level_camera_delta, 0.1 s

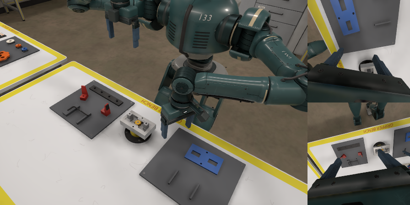R -104 349 713, 0 100 0, 80 0 -59, 110. L 92 547 452, 0 100 0, -88 0 -48, 88. Base. Camera 1459, 2 68 73, 100 -3 0

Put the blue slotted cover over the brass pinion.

R500501500 L527510487500485500500
